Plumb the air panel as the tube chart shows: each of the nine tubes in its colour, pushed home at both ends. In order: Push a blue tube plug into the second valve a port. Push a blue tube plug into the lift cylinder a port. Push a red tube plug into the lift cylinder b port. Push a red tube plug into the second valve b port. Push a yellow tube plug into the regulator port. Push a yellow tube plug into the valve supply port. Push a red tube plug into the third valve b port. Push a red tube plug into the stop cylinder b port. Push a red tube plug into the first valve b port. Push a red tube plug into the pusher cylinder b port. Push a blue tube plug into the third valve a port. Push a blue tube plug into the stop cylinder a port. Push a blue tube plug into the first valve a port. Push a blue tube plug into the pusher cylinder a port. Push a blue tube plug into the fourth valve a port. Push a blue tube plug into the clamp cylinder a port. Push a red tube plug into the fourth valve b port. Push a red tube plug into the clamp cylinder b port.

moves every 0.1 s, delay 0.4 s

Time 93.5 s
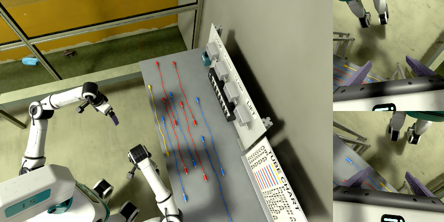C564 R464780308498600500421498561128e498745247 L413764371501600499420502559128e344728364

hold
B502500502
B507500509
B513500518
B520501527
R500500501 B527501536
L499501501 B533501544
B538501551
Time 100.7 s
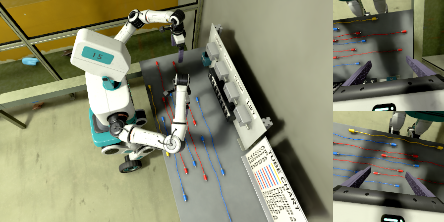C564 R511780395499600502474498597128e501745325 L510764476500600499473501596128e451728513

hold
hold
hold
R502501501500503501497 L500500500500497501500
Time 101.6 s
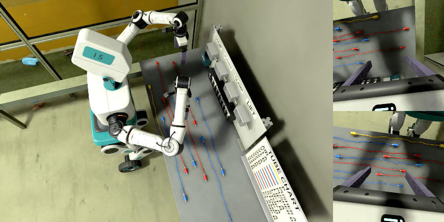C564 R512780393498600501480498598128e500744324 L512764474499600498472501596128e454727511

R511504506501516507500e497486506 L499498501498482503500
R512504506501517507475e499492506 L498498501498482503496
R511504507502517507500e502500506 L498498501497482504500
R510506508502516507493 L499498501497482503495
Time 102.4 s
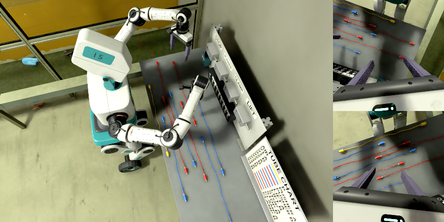C564 R522784399477597508528499596088e500737330 L511763475491599489428501569104e450720509

R511504507505516506500 L499498501496482502500e491497508
R511504506505516506493 L499498501496482502495
R512505506505517505500 L499498501496482501500
R512506507505517505492 L499498502496482501496
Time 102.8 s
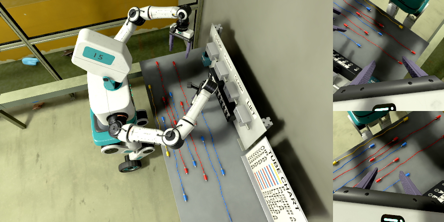C564 R527786402471594519551499586073e501741331 L510762475491598481411501547096e449721512

R511506506506516505500 L499498502496482501500
R510508506506516504493 L500498502495482500496
R510508505506517504500 L500498501495483500500
R510509505507517504492 L499497501496483500495
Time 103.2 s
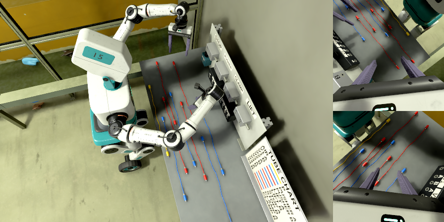C564 R533788405469589533572499570058e502744329 L510761476496596473402501520087e444720516

R510511505507516503500 L499498502496482500500
R508514504507516502494e492509480 L499498502495482499496
R506515504507516502500 L499498503495482499500e481499511
R505516502507515502497 L499498503496482499496
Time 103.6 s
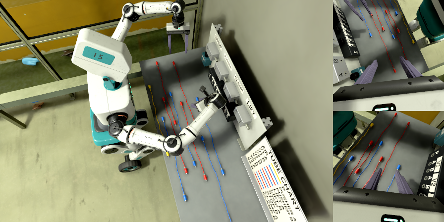C564 R538792407473583549587499549043e501749323 L510760477504594466400501492078e439721521

R503514501505511501500 L499498502496483498500
R501509500503507501500 L500498502496483498495
R500504500 L499498503496482498500
R500502500501501500500 L499498503496482498496
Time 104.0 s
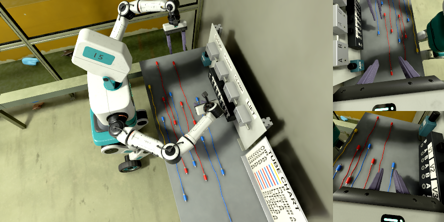C564 R541798409484577562597499526034e497754314 L509759478515592463407501464070e430721526

L499498503496482497500
L499498503497482497496
R500499500 L499498503497482497500e482497503
L499498503497482497495
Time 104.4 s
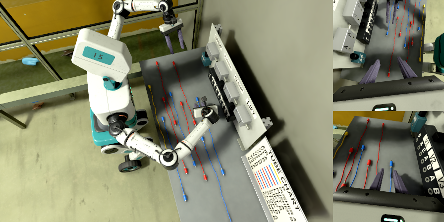C564 R542802408488574566598500517034e496755311 L509759479527589463418501443065e424722529

L499498503498482497500e488504506
L499498503498482497496e493508507
L499498503498482496500
L498498503498482496496e494505504
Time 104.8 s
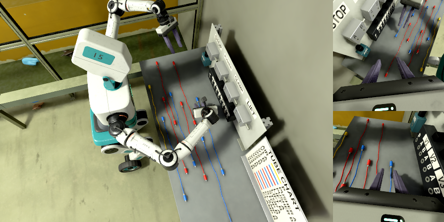C564 R542802408489573567599500517034e495756311 L508758481542585469440501420052e414722532

L498497503498482496500
L499498504498482496495e496500500
L499498503499483496500e499498499
L498498503500483496496e503498499
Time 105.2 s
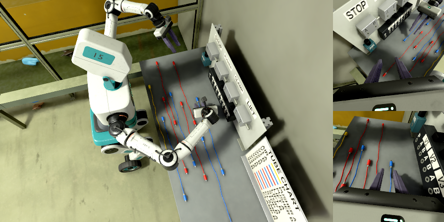C564 R542802408489573567599500517034e495756311 L507757482555581480464501407044e411725534

L498499503500482496500
L498499503500483496500e504494495
L499498502500488497500
L499500501500493499500
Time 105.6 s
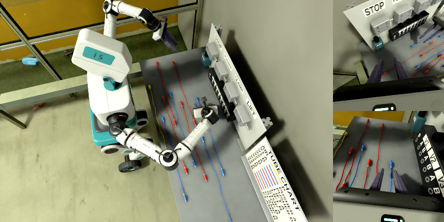C564 R542801408489573567599500517034e495756311 L506756483563577495491501400035e410724534

L499500501500497500500
L500500500500499500503
hold
hold
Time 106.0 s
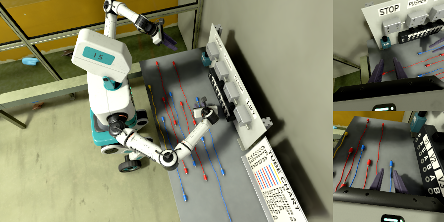C564 R542802408489573567599500517034e495756311 L505755484567574509512501401035e411722532

hold
L500500500500500500496
hold
hold
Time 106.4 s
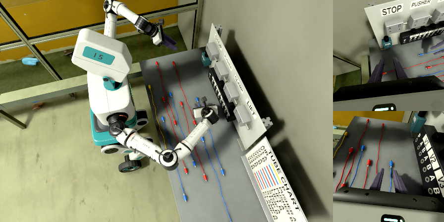C564 R542802408489573567599500517034e495756311 L505755484567574510514501401037e411721532

R502505510499498500500 L500500500500500500506
R503510520499497500496
R502516527500497499500
R501519528500497499493
R499519524
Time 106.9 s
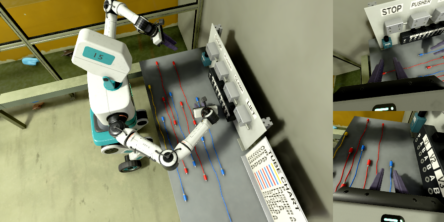C564 R542802409489574567599499517034e496756312 L505755484567574510514501401034e412721532

R498517517
R498512510
R499507506
R499503503
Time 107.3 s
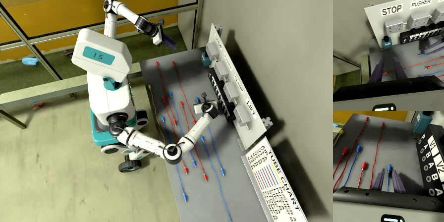C564 R543808419486574566598499522027e501758320 L505755484567574510514501401034e411721532

R499503502500500500473
hold
hold
hold
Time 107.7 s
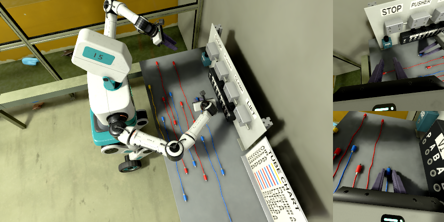C564 R542813424486574566598499522027e502760323 L505755484567574510514501401034e412721532

hold
hold
hold
hold
R500499502500503500500
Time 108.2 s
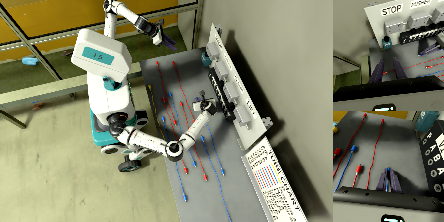C564 R542813424486574566598499522014e502760323 L505755484567574510514501401034e411721532

R501494502500507500500
R502486501500513500500
R503481499500517500500e491481486
R505480500500518500500e491480488
R506483500500518500500e492482491
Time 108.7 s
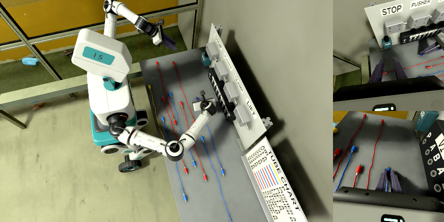C564 R542813425488574566598499519014e502759322 L505755484567574510514501401034e411721532

R505486500500516500500e492481493
R504489500501513500500
R503494500500508500500
hold
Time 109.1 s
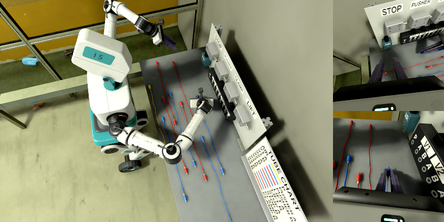C564 R543806424503574567600499497014e499753317 L505755484567574510514501401034e411721532

R500500500500500500500
hold
hold
R501497501500504500500
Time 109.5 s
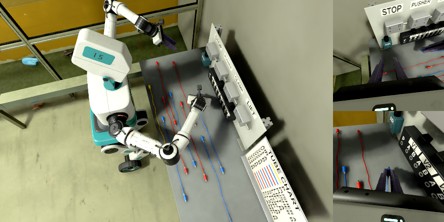C564 R545801424516574565597499477014e496746315 L505755484567574510514501401034e411721532

R503494501500509500500
R505491500500513500500
R506489499500517500500
R507488500500518500500
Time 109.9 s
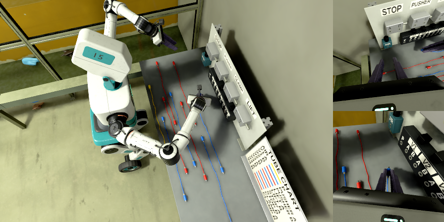C564 R545801424516574565597499477014e496746315 L505755484567574510514501401034e411721532

R508489500500518500500
R508490500500519500500
R508491499500519500500
R508492499500519500500
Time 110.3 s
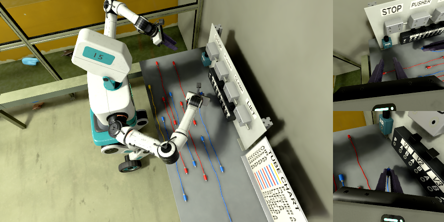C564 R547797424530574560590499456014e494738317 L505755484567574510514501401034e412721532

R509494500500519500500
R510497501500519500500e500483523
R511499501500518500500e501485525
R511502501500518500500
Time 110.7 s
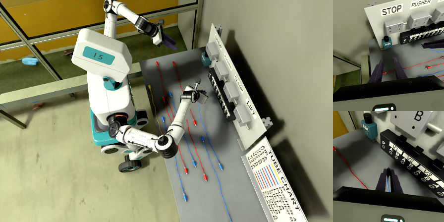C564 R551792423546574549574499433014e493729322 L505755484567574510514501401034e412721532

R512505501500519500500
R513508501500518499500
R513509501500516499500
R510508501500512500500
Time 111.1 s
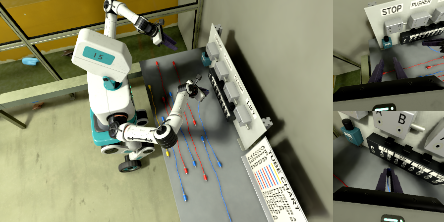C564 R555791423558574535552499415014e493723333 L505755484567574510514501401034e412721532

R506506501500508500500
R503504500
hold
hold
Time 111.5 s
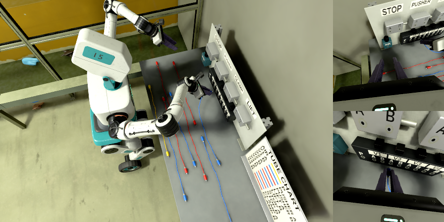C564 R559794424565574520531499405014e495722342 L505755484567574510514501401034e412721532

hold
R504500501
R508500502500501501500
R510501503
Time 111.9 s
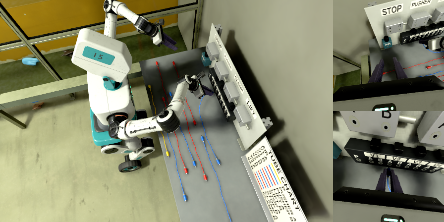C564 R561796424566573515524499403014e495723346 L505755484567574510514501401034e412721532

R512500503
R512500503
R513500503
L501501501
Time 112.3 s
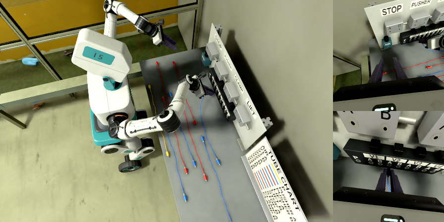C564 R563796424565574515523499403014e496724348 L505755484567574510514501401034e412721532

hold
R503500500e498497500
R498500499
hold
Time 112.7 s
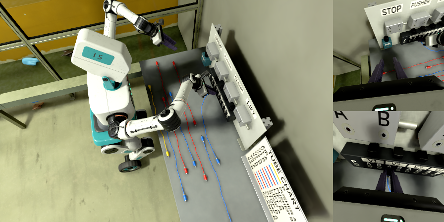C564 R566796425565575514523499403014e497726349 L505755484567574510514501401034e411721532

R498500500
R498500500
hold
R498500500500499500514
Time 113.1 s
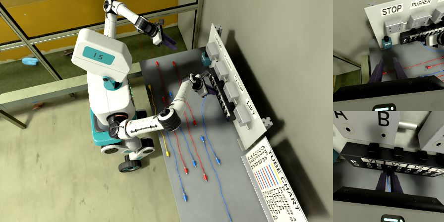C564 R566796425566574515523499403014e497724348 L505755485567574510514501401034e411721532

R498500500500500500511
hold
hold
R499499499
R494493498500503500500
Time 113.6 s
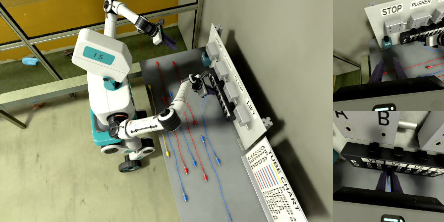C564 R566796425566574515524499403014e497725348 L505755484567574510514501401034e411721532

R488486496500506500500
R479476493500511500500
R473471488500516500500
R475473481499518500500
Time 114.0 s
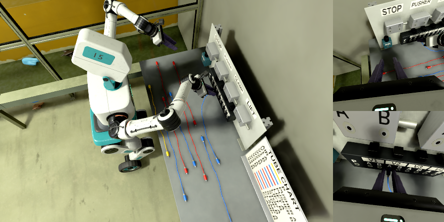C564 R565796425566574514523499403025e496723348 L505755484567574510514501401034e411721532

R481479473499518501505e484481502
R488488465500518501500
R494495458500519500503
R501502452500519500500
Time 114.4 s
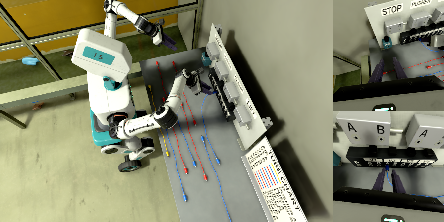C564 R556787421568574505507500400025e492717349 L505755484567574510514501401034e411721532

R504506448499518501503
R505507447499518501500
R505508447500518500500e504510478
R505508447500518500500e506514476
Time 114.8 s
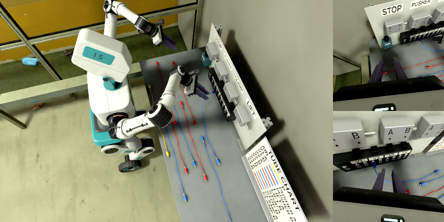C564 R550780406566574486480500402026e486711347 L505755484567574510514501401034e411721532

R505509447499518500500e507518476
R505509448499518500500e505516478
R505509448500518500503e503515479
R505508448500518500500e502514480
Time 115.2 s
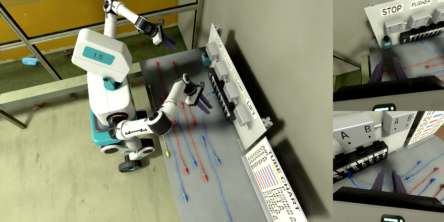C564 R552783383559574469454499411029e487714338 L505755485567574510514501401034e411721532

R505510448499518500500e502514482
R505512450499518500500e504519483
R504514455499518500500e505520486
R503519464499517499500e506516494
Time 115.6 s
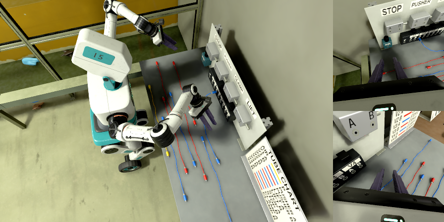C564 R555788357547574452429499430032e489722325 L505755484567574510514501401034e411721532

R502523473500515499505e508512501
R501521485500511500500
R500516495500507500500
R499508500
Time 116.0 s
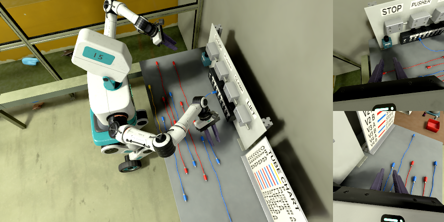C564 R557794337531574441412499452032e492730319 L505755484567574510514501401034e411721532

R500502500500501500497
R500500500500500500500
hold
hold
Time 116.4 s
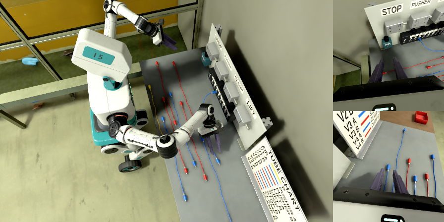C564 R558802331522574437406499466037e494733321 L505755484567574510514501401034e411721532

hold
hold
hold
R502506495
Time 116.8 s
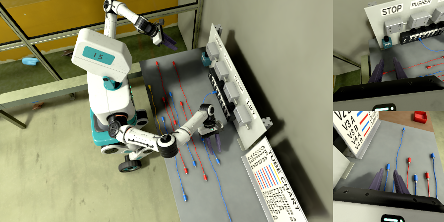C564 R558802331522574436406499466034e494734321 L505755484567574510514501401034e411721532

R505512489500500500494e501510493
R506517484e501516489
R506519482e501520487
R506518484499499499500e500517489
R505514488
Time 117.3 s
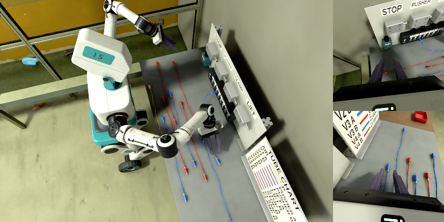C564 R558804330522574437406499466028e495736319 L505755485567574510514501401034e411721532

R503509492500500500500
R502505495
R501503497
hold
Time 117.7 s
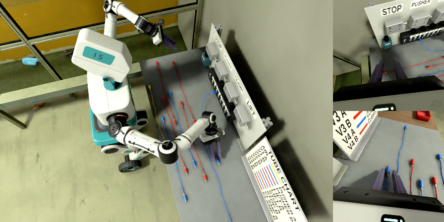C564 R561811324523574436406499466028e495742316 L505755484567574510514501401034e411721532

R500503498500500500472
hold
hold
hold
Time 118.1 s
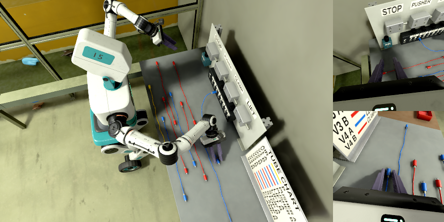C564 R562813322523574437406499465028e495743315 L505755485567574510514501401034e411721532

hold
hold
hold
hold
R501497499500497500500
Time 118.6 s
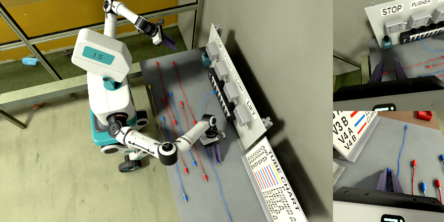C564 R562813321523574437406500465014e495743314 L505755484567574510514501401034e411721532

R502489501500493500500
R502477506500488500500
R501469511500485500500
R502467516500483500500
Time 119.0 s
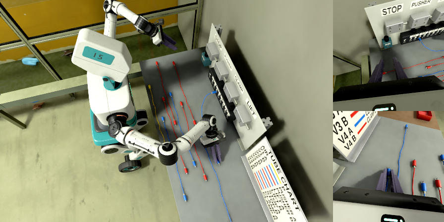C564 R562813321524574437407499464014e494743314 L505755484567574510514501401034e411721532

R502470519500483500500
R502474520500485500500
R502479518500487500500e493490498
R501489510
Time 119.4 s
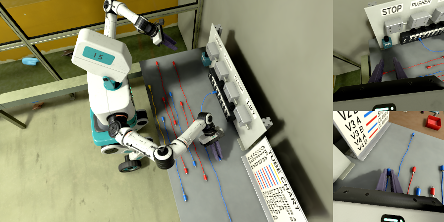C564 R563801325537574444417499444014e489738308 L505755484567574510514501401034e411721532

R500497503500498500500
hold
hold
hold
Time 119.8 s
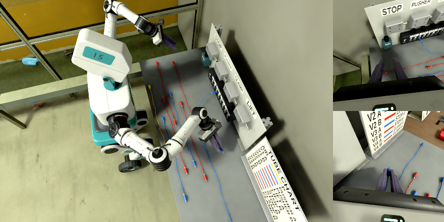C564 R563792332547574451428499430014e486735307 L505755484567574510514501401034e411721532

R501494505500496500500
R501487512500492500500
R501479519500488500500
R501474523500484500500
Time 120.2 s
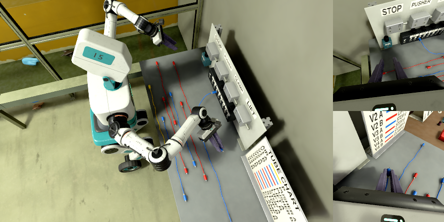C564 R563792332547574451429499430014e486735307 L505755484567574510514501401034e411721532

R502473525500483500500
R502473526500483500500
R502472527500482500500
R502472527500482500500
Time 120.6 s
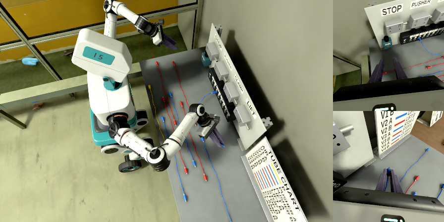C564 R564785338554573459440499420014e484733306 L505755484567574510514501401034e411721532

R502473526500483500500e495491501
R503474525500483500500
R504477524500483500500
R505481523500482500500
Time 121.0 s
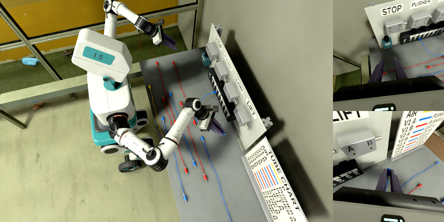C564 R565772350563573475463499407014e482730305 L505755484567574510514501401034e411721532

R508487521500482500500
R510494519501483500500
R513502515501484500500
R514507511500485500500
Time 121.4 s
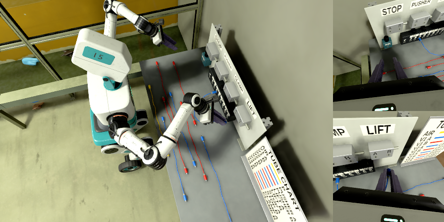C564 R567760362567574494493498400014e481727306 L505755484567574510514501401034e411721532

R512509507500489500500
R508507504500493499500
R503504502
hold
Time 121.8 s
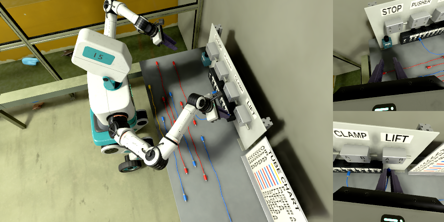C564 R573760369566574511518499402014e483730306 L505755484567574510514501401034e411721532

R500500500
hold
hold
R505500501500500501500
